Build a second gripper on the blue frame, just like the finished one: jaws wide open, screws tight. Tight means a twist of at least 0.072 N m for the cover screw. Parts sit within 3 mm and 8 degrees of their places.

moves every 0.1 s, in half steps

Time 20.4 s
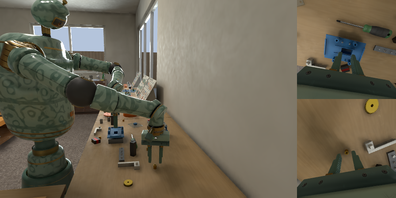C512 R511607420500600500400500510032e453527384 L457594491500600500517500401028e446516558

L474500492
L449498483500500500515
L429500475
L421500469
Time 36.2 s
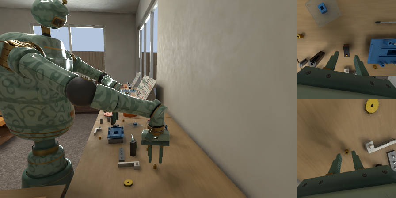C512 R511607420500600500400500510032e453527384 L450598529500600500487500401047e415534592

L499502501499572501507
L499502501500572500500
L499502499500572500504
L499502499500572500500
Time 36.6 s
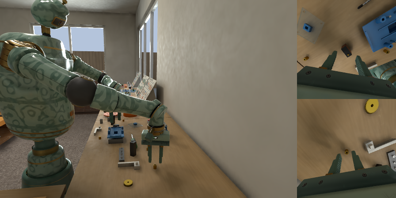C512 R511607420500600500400500510032e453527384 L450599530500600500438500422058e415534592

L497502500500572500500
L497504500500568500500
L497504500500560500500
L500502500500548500500
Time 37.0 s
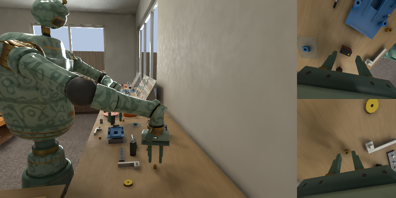C512 R511607420500600500400500510032e453527384 L450600529499600500408499461058e415535592

L501500501500534500500
L500498500500518500500
hold
L500500500
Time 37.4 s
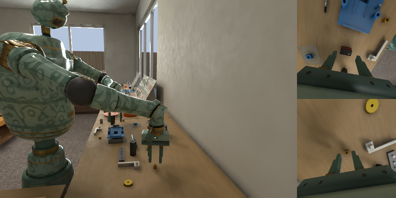C512 R511607420500600500400500510032e453527384 L450600529499600500403499477058e415535592

L500500500
L500502500
L500512500500502497500
L500522500
L499526499
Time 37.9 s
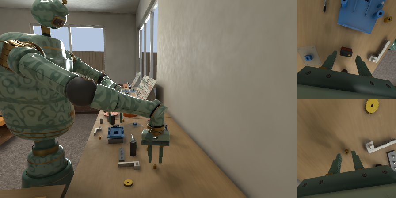C512 R511607420500600500400500510032e453527384 L450602529500600500403500477058e414536591

L500524497
L500518497
L500510500500500500470
L500504500
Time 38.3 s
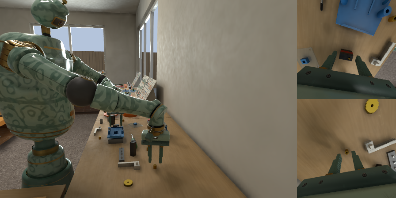C512 R511607420500600500400500510032e453527384 L450607529500600500403500477046e414538590

hold
hold
L499496499500502500500
L499482499500512500500
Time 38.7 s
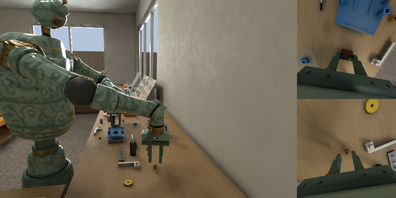C512 R511607420500600500400500510032e453527384 L450606529500600500402500479039e414538590

L500462497499526499500
L503448486500546500500
L504444473500560500500
L507450459500566500500
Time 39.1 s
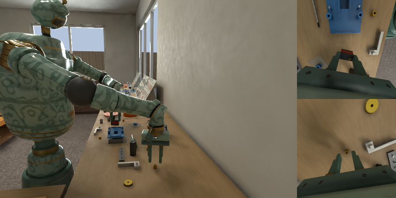C512 R511607420500600500400500510032e453527384 L451596525500600499401501515039e418534590

L508460446500566500500
L511472438500566500500
L512478433500566500500
L511486432500568500500e541512442
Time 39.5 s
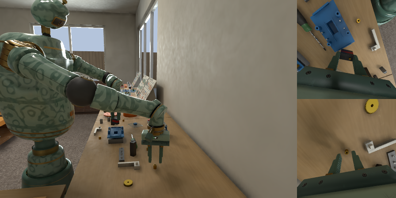C512 R511607420500600500400500510032e453527384 L454590512500600500420500560039e427533581

L511492429500568500500e535516439
L509496428500566500500
L509498428499564499500
L508506438499560499500
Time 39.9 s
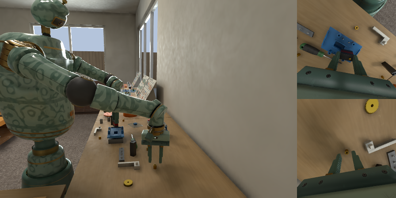C512 R511607420500600500400500510032e453527384 L456590496499600500458500591039e435536568

L507514450499554499500
L503522469499540499500
L501526484499524499500
L499516496500512500500
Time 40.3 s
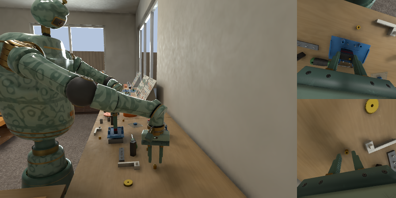C512 R511607420500600500400500510032e453527384 L457595491499600500483500599039e436540560

hold
hold
L501504499500500497500
L500506497501502496500
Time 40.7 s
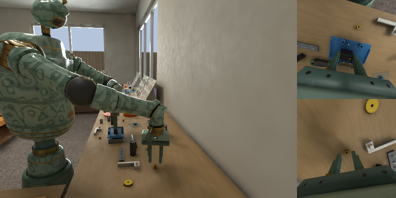C512 R511607420500600500400500510032e453527384 L457596490500600500484500599039e435541560

L497506497
hold
L499502499
L501502499
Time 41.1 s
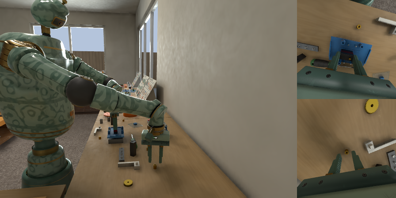C512 R511607420500600500400500510032e453527384 L457596490501600501485500599039e435541559

L503502500
L503500503
L499500504
L496500504
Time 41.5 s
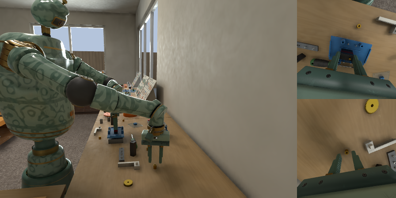C512 R511607420500600500400500510032e453527384 L457596490501600500485500599039e435541559

L494500500
L496500496
L500500497
L500500500
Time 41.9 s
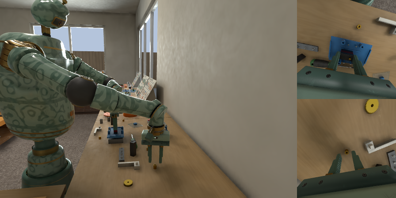C512 R511607420500600500400500510032e453527384 L457596490501600501485499599039e435541559

L500500503
hold
hold
hold
L499510499
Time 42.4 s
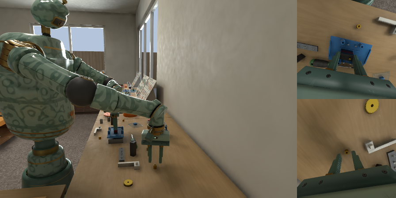C512 R511607420500600500400500510032e453527384 L457596490501600501485500599039e435541560

L499522499
L497524500
L499520501e489518497
L499516501
